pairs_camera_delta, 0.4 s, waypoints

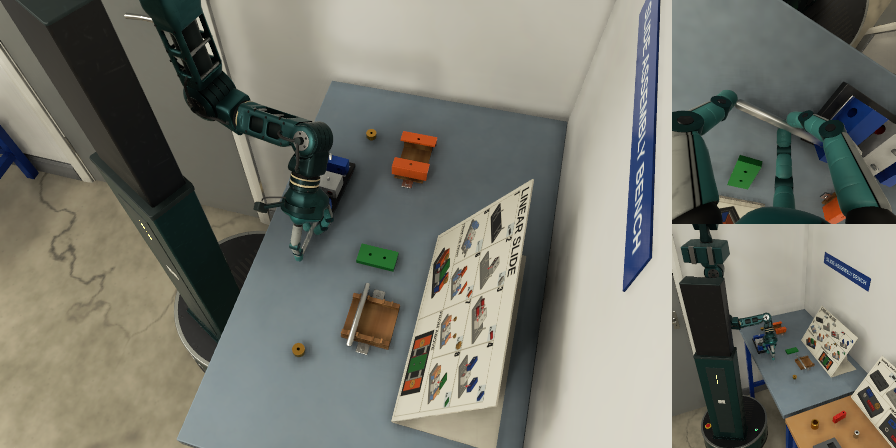R -55 13 1295, 7 52 85, 37 -81 46, 46, tips 0 -68 153, 11 6 153, -12 7 154. Base. Camera 1128, -6 -54 -84

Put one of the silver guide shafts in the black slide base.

position x=+4 y=-9 z=+5 rotation rx=-1.0 ry=-0.1 rz=+0.1 grip=-15 thumb thumb_x=+0 thumb_y=+1 thumb_z=+0 index index_x=-15 index_y=-8 index_z=-9 middle middle_x=+14 middle_y=-8 middle_z=-8 | base forward=+0 left=+0 turn_left=+0.0
